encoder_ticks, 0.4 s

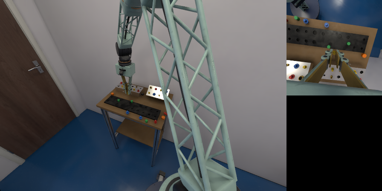R joints -3 31 104 1 44 48, 763 47 998, 0 1 -100, 71 71 0, 12. Torso joints 82. Base. Head -21 39. Camera 60 179 1523, 72 -28 -63, -36 -93 0
2009,2404,3237,2056,2554,2593,12,82,0,0,2048,1809,2493

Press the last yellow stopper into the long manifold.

2059,2428,3179,2052,2583,2541,10,82,0,0,2048,1810,2493
